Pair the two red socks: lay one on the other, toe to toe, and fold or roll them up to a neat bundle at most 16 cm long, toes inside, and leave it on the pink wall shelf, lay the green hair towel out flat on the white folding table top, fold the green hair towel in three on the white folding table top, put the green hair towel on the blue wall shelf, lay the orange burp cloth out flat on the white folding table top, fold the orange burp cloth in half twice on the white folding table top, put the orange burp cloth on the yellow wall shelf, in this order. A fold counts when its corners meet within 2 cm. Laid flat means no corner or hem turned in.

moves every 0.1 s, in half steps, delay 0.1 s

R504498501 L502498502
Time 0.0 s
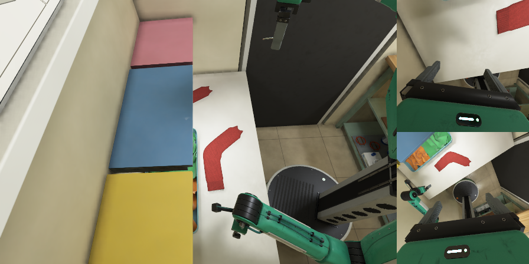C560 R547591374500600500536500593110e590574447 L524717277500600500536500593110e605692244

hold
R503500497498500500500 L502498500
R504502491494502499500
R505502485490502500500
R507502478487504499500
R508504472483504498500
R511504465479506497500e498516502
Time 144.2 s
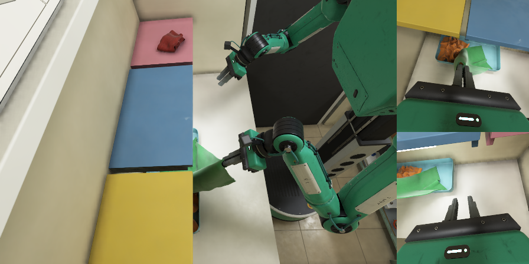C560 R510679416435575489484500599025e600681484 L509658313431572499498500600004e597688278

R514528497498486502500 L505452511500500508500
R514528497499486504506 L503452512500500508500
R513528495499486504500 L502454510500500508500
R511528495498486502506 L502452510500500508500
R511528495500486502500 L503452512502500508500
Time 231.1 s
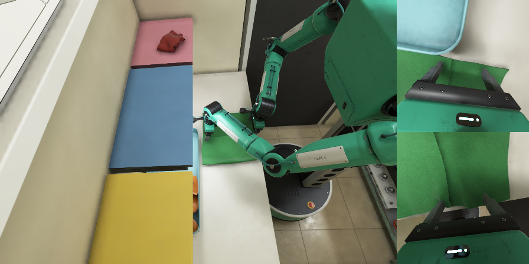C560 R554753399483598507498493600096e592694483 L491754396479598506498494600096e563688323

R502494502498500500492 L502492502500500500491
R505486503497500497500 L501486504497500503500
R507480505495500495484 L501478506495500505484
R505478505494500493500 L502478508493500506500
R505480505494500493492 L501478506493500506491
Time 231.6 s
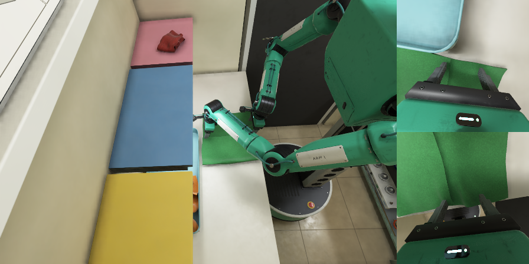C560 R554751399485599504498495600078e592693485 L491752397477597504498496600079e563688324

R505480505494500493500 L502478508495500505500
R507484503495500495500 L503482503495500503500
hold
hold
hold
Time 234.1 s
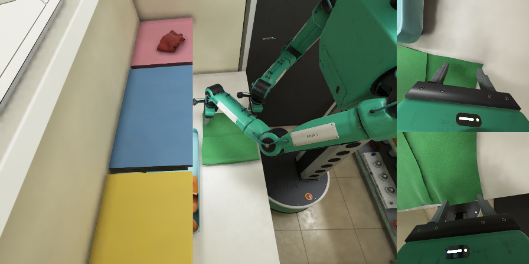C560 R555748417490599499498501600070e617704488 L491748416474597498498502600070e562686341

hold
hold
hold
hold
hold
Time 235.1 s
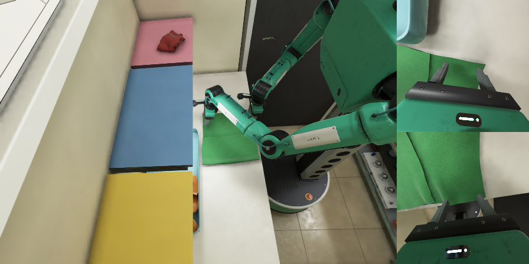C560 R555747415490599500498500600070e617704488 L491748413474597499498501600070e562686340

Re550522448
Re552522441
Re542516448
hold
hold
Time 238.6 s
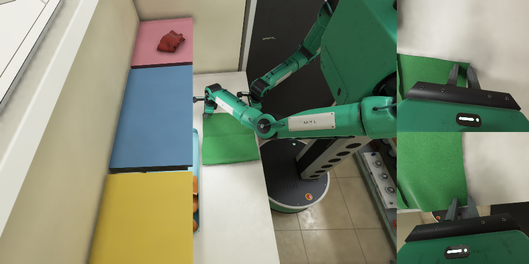C560 R556758427490599499492501600023e634705486 L491758426476597501504500600022e558677355

R503504497500500500494 L503500495500500500494
L503500493
R503504497502500500496 L501500494500500500497
L500500492
R502504500500500500497 L502500491500500500497
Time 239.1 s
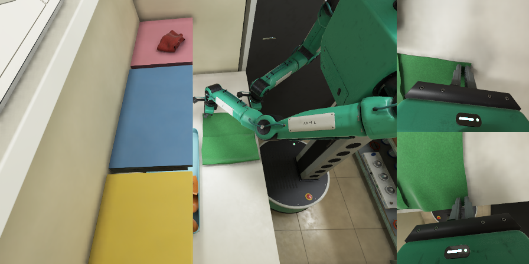C560 R556758427490599499493501600009e634705486 L491758426476597501504500600009e557677354

hold
R502504498500500500505 L503500493500500500504
hold
R502504498500500500495 L501500496500498500495
L501500496
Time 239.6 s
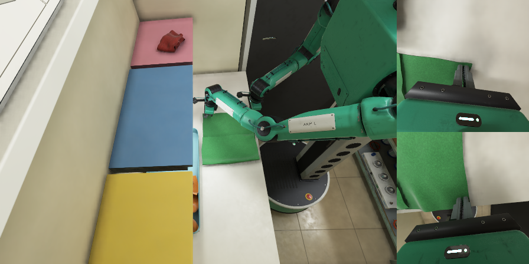C560 R556758427490599499493501600005e634705486 L491758425476597501504500600004e557678352

hold
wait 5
R504502499 L502498498
R502496500 L502494498
R502490500 L501486496
R502480502 L501478496
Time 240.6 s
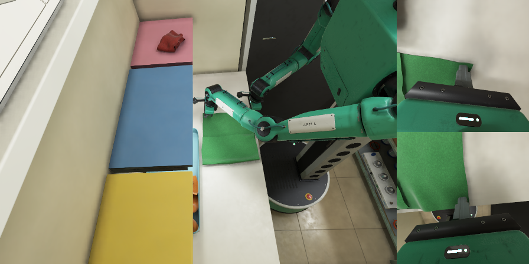C560 R556758427490599499493501600000e634705486 L491757425476597500503500600000e557678352

R502468502 L502470498
R500462502 L502464498
R498468502 L502470498
R500484502 L502484498
hold
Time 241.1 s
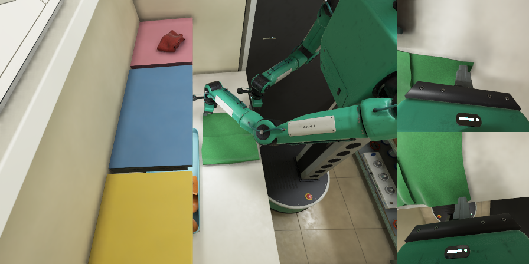C560 R556751428490599498493501600000e634704487 L491751424476597500503500600000e556678349

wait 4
L502498500
R502498500
hold
hold
hold
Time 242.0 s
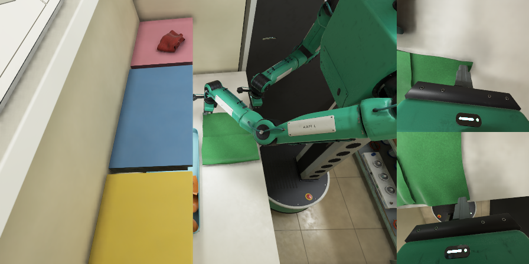C560 R556751428490599499493501600000e634704487 L491750424476597500503500600000e556678349

R502506491500500500522 L502504498500500500522
R503512485500500500540 L502512500498500500540
R503516485498500500534 L504516499498500500540
R504516489 L503516497
R503520493 L502518498
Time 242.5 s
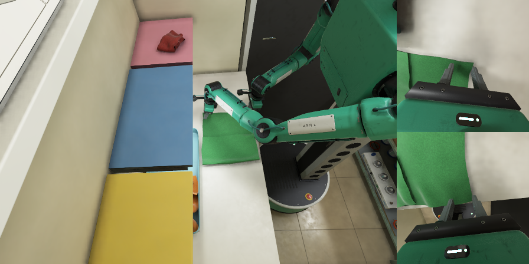C560 R556753426490599498493502600044e634705486 L491753424476597499503501600044e556678351

R501522496 L502520500
R502522498 L502516500
R502518500 L504512499
L503506497
hold
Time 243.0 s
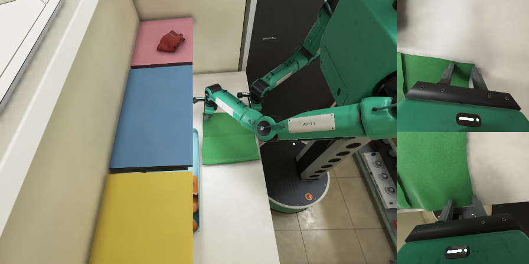C560 R556758425490599498493502600044e635705485 L491758425476597499503501600044e558678353

R502504500 L502500498
R502504498500500500490 L502500498500500500492
R502504498500500500490
L501500496
R502504498500500500503
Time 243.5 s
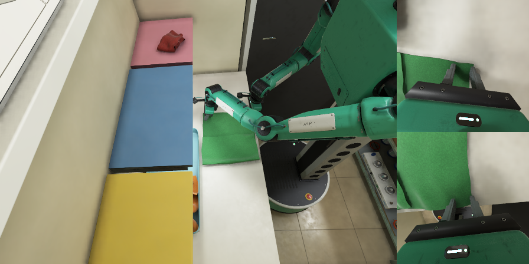C560 R556758425490599498493502600035e634705485 L491758424476597499503501600036e558678353

R502504498500500500496 L501500496500500500494
R503504495 L503500493
R503504495500500500491 L502500491500500500493
R503504493 L502500489
R503504493500500500495 L502500489500500500494
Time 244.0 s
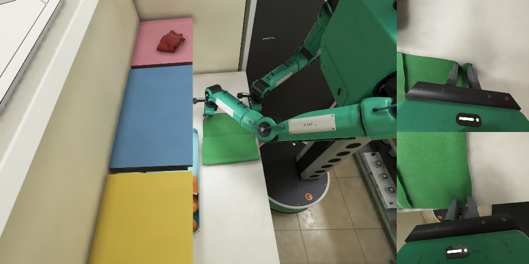C560 R556758425489599497493502600023e634705484 L491758424476597499503501600023e558678352

R502504491 L501500487
R503504493500500500492 L501500487500500500493
R503504493 L499502488
R503506493500500500496 L500502490498500500496
R503504493 L500502490
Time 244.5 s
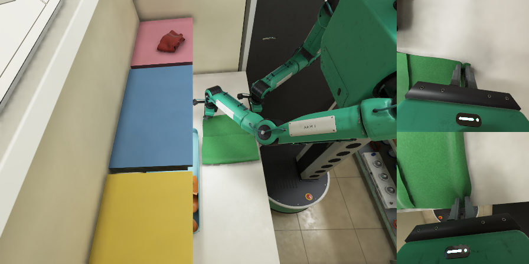C560 R556758423489599497493502600007e634706483 L491758422476597500503501600008e558679350

hold
hold
R502506498
L500502492
hold
R501506496
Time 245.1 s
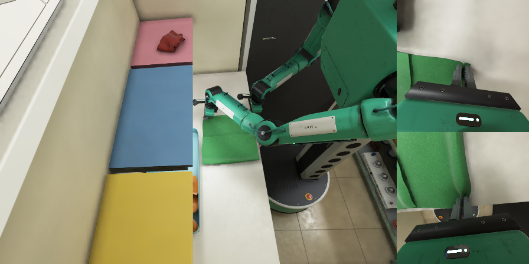C560 R556758423489599497493502600006e634706483 L491757421476597499503502600008e558680349

hold
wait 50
R504504499
R504498499 L499498494
R502490502 L499488494e490494492
R502478502 L499478496
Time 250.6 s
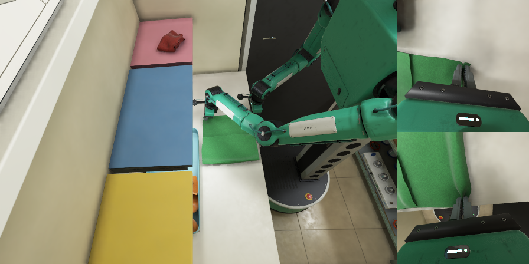C560 R556758422489599497493502600006e634706483 L491757421476597499503502600007e558680348

R502466502 L502468498
R502458502 L503462497
R503466503 L502466498
R502482502
L502494500
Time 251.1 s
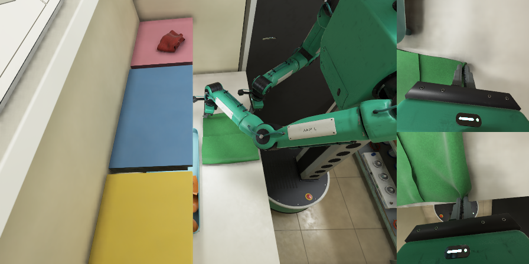C560 R556750423489599497493502600005e633706484 L491750420476597499503502600006e555679345

hold
R502500498
L502498498
Re483494514
R502498498e459484544
Re438474563
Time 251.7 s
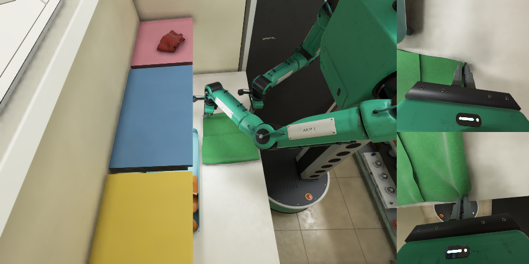C560 R557750423489599497492502600005e632705485 L491750420476597499503502600006e555679345

Re432470564
Re431466560
Re430464554
Re429462551
Re430460544
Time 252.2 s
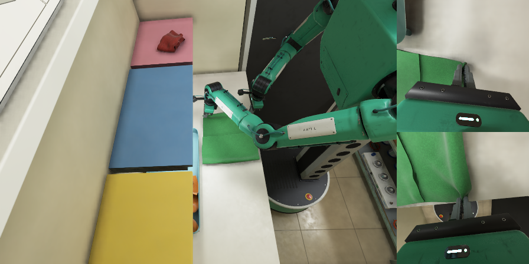C560 R556750423489599497493502600005e616698500 L491750420476597499503502600006e555678345

Re429458538
R502500498
R502500498
hold
hold
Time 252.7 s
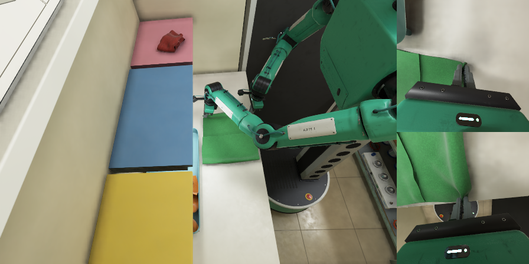C560 R556750423489599497493502600005e611695503 L491750420476597499503502600006e555679345

hold
R501484487500502502500 L503484487504500499500
R501470475 L503472475506500501500
R501462467500502502500 L502466465508500500500
R500464465500504502500 L502466463508500500500
R502464463498504502500 L501462459508500500500
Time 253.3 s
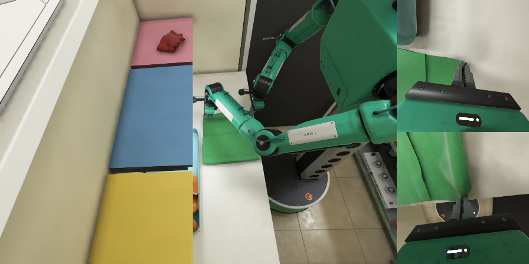C560 R556745419488599497494502600005e609697500 L491745416476597502503499600006e555680337

R502462461497502503500 L503460456509500502500
R501462459497502503500 L504462452509500502500
R500466455497502503500 L503466448511500502500
R503470448496502501500e477516460 L500470445511500502500
R504476444496502501500 L499476441511500502500
